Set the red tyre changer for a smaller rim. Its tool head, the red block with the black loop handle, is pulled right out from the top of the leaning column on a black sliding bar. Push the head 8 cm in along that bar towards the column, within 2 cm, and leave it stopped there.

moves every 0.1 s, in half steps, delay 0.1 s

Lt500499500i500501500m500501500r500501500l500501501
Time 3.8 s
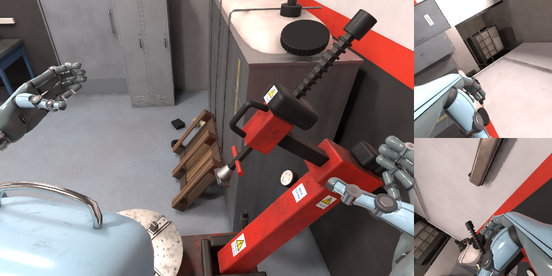C537 R554569321442485580581500558108t516523626i525655627m507655627r489656622l472656603e578640236 L425574389598483504507516402108t516477626i525345627m507345627r489344622l472344603e380664356

L510508507498500504500t500492502i500512500m500512500r500512500l500507503
L529520519499500508500t500490502l500509503
L549530533498498514500t500489500i500512500m500512500r500512500l500512501
L568540543495498522500t500489499i500512500m500512500r500512500l500511499
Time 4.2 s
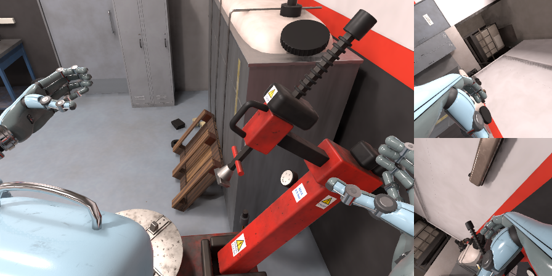C537 R554569321442485580581500558108t516523626i525655627m507655627r489656622l472656603e578640236 L429577392599487504506515401097t516469628i525356627m506356627r489355622l472353607e381664355

L579542548495496526500t500489499i500512500m500512500r500512500l500511499
L582542552494496528500i500512500m500512500r500512500l500511500
L582538552494496528500t500493499i500512500m500512500r500512500l500512500
L584534552495496531500t500491500i500512500m500512500r500512500l500511500
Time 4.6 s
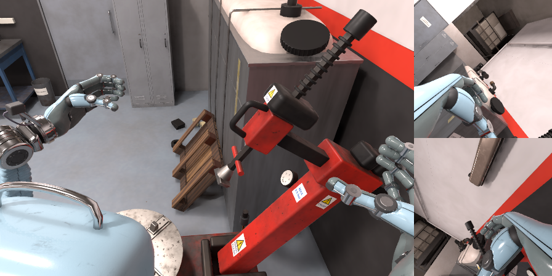C537 R555569321443485581581500558108t516523626i525655627m507655627r489656622l472656603e578640236 L447587403600507506505513401070t516457628i525371627m506370627r489370622l472368606e380662357

L587530551494496533500t500488500i500505500m500505500r500505500l500505500
L588528552494496534500t500488500i500504500m500504500r500504500l500503500
L588526552493496536500t500499500i500503500
L587524550493494536500t500495501i500507500m500505500
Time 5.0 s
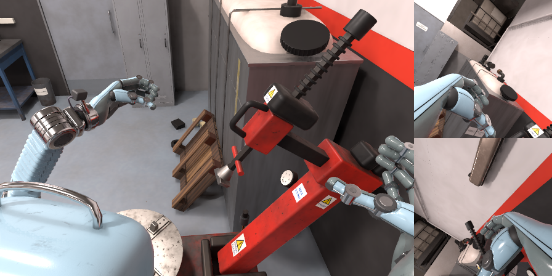C537 R554569321443485581581500558108t516523626i525655627m507655627r489656622l472656603e578640236 L466595415594532507504509401049t516445628i525379627m506379627r489379622l472376606e380648364

L585522546494494534500t500497500i500501500m500501500
Re500502500 L579520544494494534500t500491500i500503500m500501500e546402540
Re500502500 L575518542494494534500t500498499i500497500m500499500e573432548
Re500502500 L575518542494496534500i499500500m500501500e597460552
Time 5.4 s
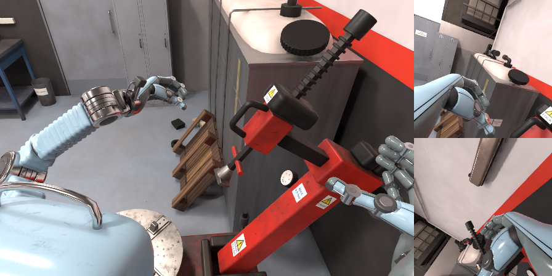C537 R554569321443485581581500558108t516523626i525655627m507655627r489656622l472656603e578640236 L484601425582557508506505400041t516440628i525383627m506382627r489380622l472377606e386625373

L580518537495496537500i500497500m500499500
L580520531495496537500
L584524528495496535500
L589530526496496533500
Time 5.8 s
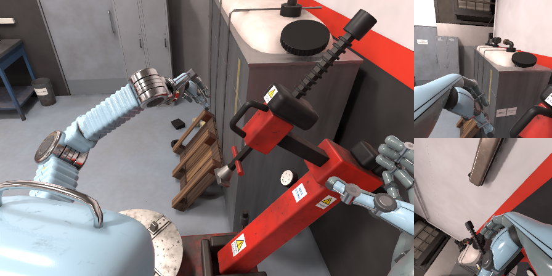C537 R555569322443485581581500558108t516523626i525655627m507655627r489656622l472656603e578640236 L500607433563577506508501400044t516441627i525381627m506381627r489380622l472377606e410618383

L587532521497496527500
L579536515497498516500
L564534509499500506500
L548528506
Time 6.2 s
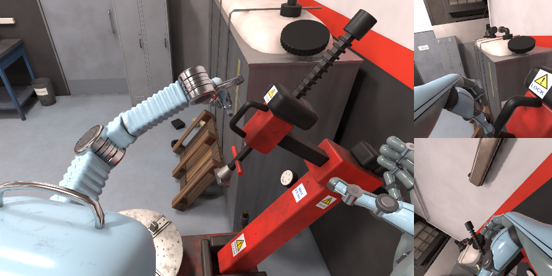C537 R555569321443485581581500558108t516523626i525655627m507655627r489656622l472656603e578640236 L518616438548588504509499400044t516441627i525381627m506381627r489380622l472377606e433615386

R496498498 L535522505
L525516502
L515508500
L507504499
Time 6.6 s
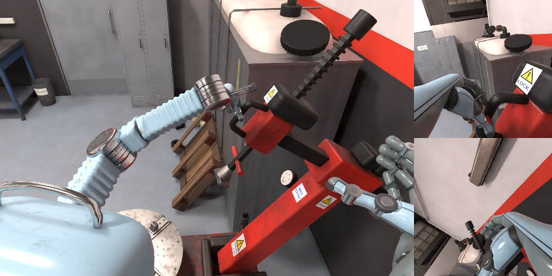C537 R555569321442485580581500558108t516523626i525655627m507655627r489656622l472656603e578640236 L525620439548587504509500400044t516441627i525381627m506381627r489380622l472377606e441617385

hold
hold
hold
hold
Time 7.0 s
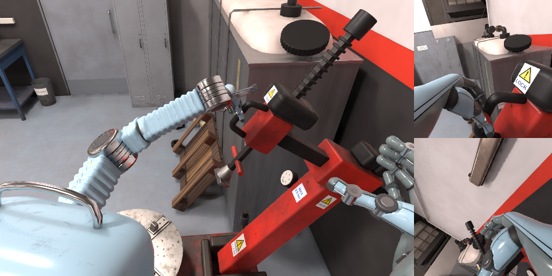C537 R555569321442485580581500558108t516523626i525655627m507655627r489656622l472656603e578640236 L526620439549587504509500400044t516441627i525381627m506381627r489380622l472377606e441617385

L500498500t500495499i500505500m500505500r500505500l500505500
L500496500
Lt500495499i500505500m500505500r500505500l500505500
Lt500495499i500505500m500505500r500505500l500505500
L500500500t500495502i500505500m500505500r500505500l500505500
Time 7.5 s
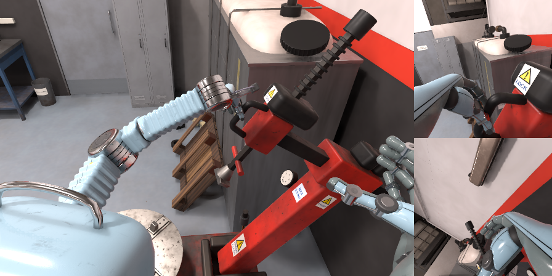C537 R555569321442485580581500558108t516523626i525655627m507655627r489656622l472656603e578640236 L526620439549587504509500400033t516435627i525385627m506385627r489385622l472382606e441617385

Lt500495500i500505500m500505500r500505500l500505500
Lt500494499i500505500m500505500r500505500l500505500
Li500505500m500505500r500505500l500505500
Lt500497499i500501500m501500500r500505500l500505500
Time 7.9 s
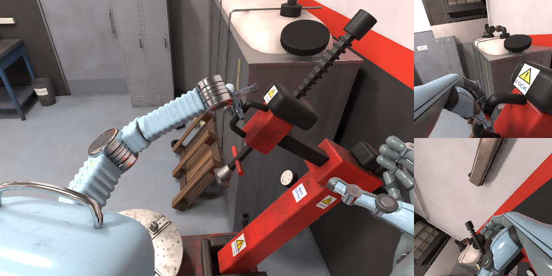C537 R555569321442485580581500558108t516523626i525655627m507655627r489656622l472656603e578640236 L526620439549587504509500400021t516429627i525391627m506391627r489391622l472388606e441617385

Lt500498501i500502500m500501500r500505500l500504500
Lt500493499i499506499m500503499
Lt501487496i499511497m499506498
L503500499t501485495i499512497m500507498
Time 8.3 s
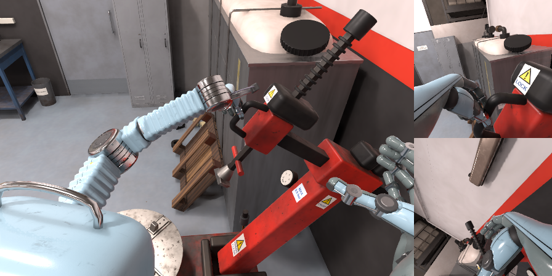C537 R555569321442485580581500558108t516523626i525655627m507655627r489656622l472656603e578640236 L526620439549587504509500400018t516426627i525392628m507392627r489397623l472394606e441617385

R498500499 L504502500i499512497m500507498r500501500l500502500
L511506500t502484491i498514497m500509498r500503499l500504500
L520512500m499509499
L528518501
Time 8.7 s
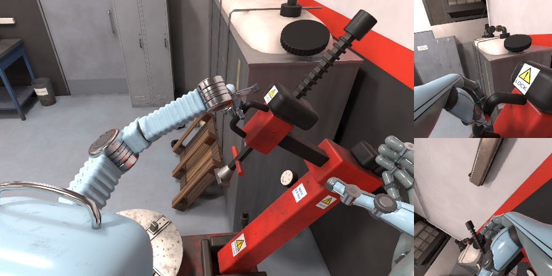C537 R554569321442485580581500558108t516523626i525655627m507655627r489656622l472656603e578640236 L527621439549587504509500400015t516425627i525394627m507393627r489397622l472396606e442617385

L532520501500500500500
L535522500
L536522498
L535522500
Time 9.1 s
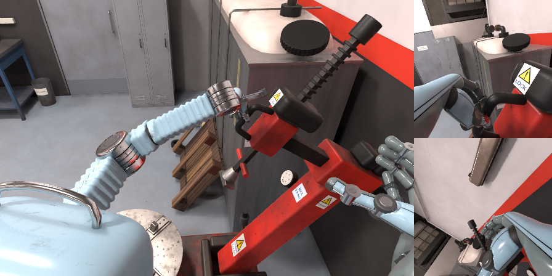C537 R554569321442485580581500558108t516523626i525655627m507655627r489656622l472656603e578641236 L532624440548588505510500400015t516427626i525396627m506394626r489398622l472398606e447619384

L535520500
L531520499
L529518500
L525514498
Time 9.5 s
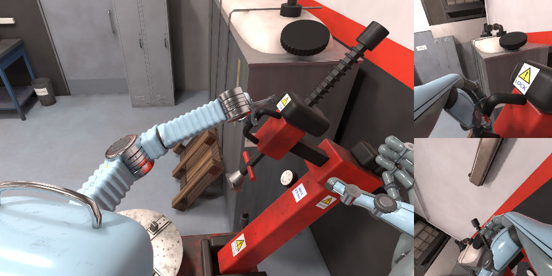C537 R554569321443485581581500558108t516523626i525655627m507655627r489656622l472656603e578640236 L539629440548588505510501400015t516427625i525396627m506394626r489398622l472398606e453620383

L519512497e514498498
L512506497e505498498
Le503498499
hold
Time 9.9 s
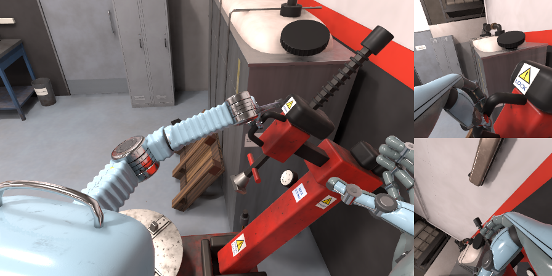C537 R555569322443485581581500558108t516523626i525655627m507655627r489656622l472656603e578640236 L543631441548588505510500400015t516427625i525396627m506394626r489398622l472398606e456620382

hold
Lt502487495i499509498m500506499
L497496497t501496499i500503500m500502500r500501500
Lt500501500i500499500m500499500r500499500l500499500
Lt500503500i500497500m500497500r500496500l500496500
L497496497t500503502i500495500m500495500r500494500l500494500
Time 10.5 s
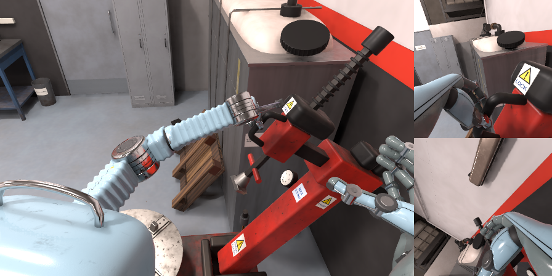C537 R555569322442485580581500558108t516523626i525655627m507655627r489656622l472656603e578641236 L543631441548587505510500400017t516428626i525394627m506394627r489398622l472397606e456620382

L497496497t500515501i500483499m500484500r500482501l500479500
L495492498t500520501i500478499m500481500r500483502l501482500
L489488500t500516500i500485500m500486500r500485501l501485499
L477478498t500508501i500495500r500491499l500491499
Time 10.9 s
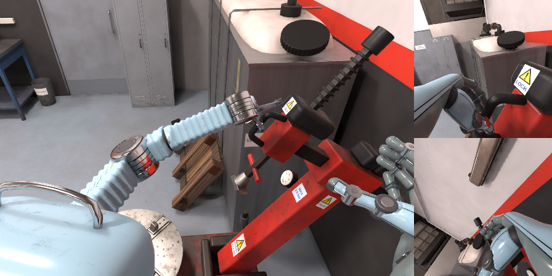C537 R555569321442485580581500558108t516523626i525655627m507655627r489656622l472656603e578641236 L542630440548587505510500400045t516440628i525378627m506379627r489382623l472379607e455620382

L465464495
L451448496t501498498
L443438495r500499500l500499500
L440436493
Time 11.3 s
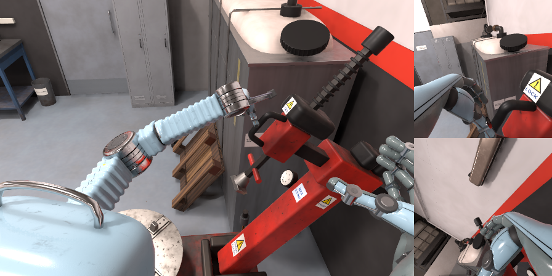C537 R555569321442485580581500558108t516523626i525655627m507655627r489656622l472656603e578641236 L535623440549587505510500400059t516449628i525373627m506373627r489373622l472371606e450617384

L443440495
L453450497t500501500
L466464498
L483480499e489484500
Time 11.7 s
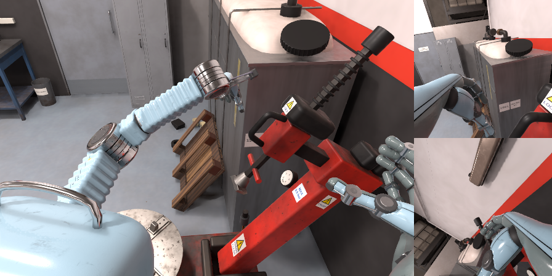C537 R554569321442485580581500558108t516523626i525655627m507655627r489656622l472656603e578641236 L523610439549587505510500400057t516447628i525373627m506373627r489373622l472370606e442612385

Le494490499
L498500499
hold
hold
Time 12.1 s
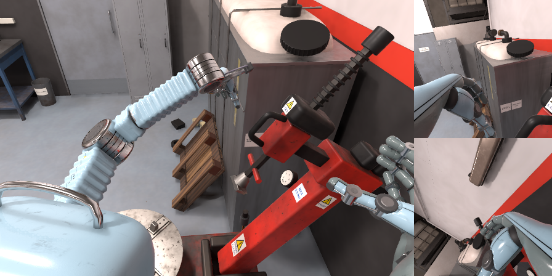C537 R555569321442485580581500558108t516523626i525655627m507655627r489656622l472656603e578640236 L521607438549587505509500400058t516448628i525373627m506373627r489373622l472370606e440610385

L500500500
hold
hold
hold
hold
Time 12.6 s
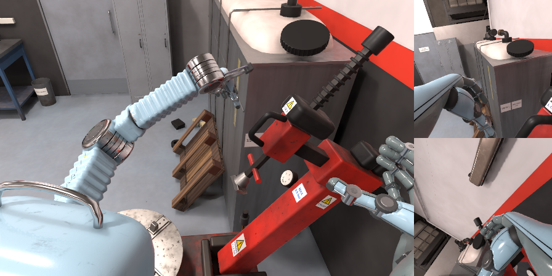C537 R555569321442485580581500558108t516523626i525655627m507655627r489656622l472656603e578641236 L521607438548587505509500400058t516448628i525373627m506373627r489373622l472370606e440610385

hold
hold
hold
hold
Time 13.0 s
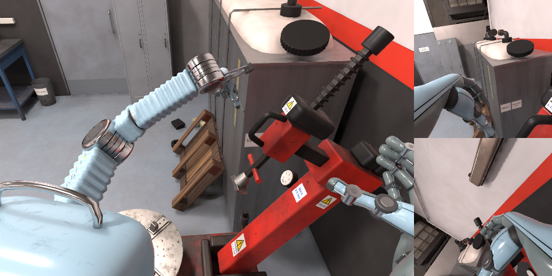C537 R555569321442485580581500558108t516523626i525655627m507655627r489656622l472656603e578641236 L521607438548587505509500400058t516448628i525373627m506373627r489373622l472370606e440610385

hold
hold
hold
hold
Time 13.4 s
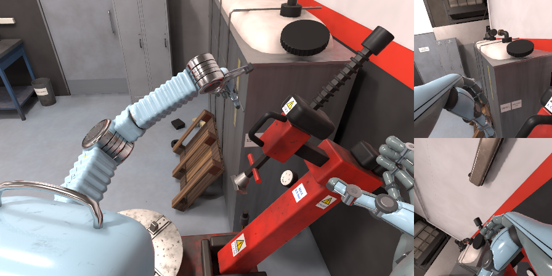C537 R555569321442485580581500558108t516523626i525655627m507655627r489656622l472656603e578641236 L521607438548587505509500400058t516448628i525373627m506373627r489373622l472370606e440610385

done
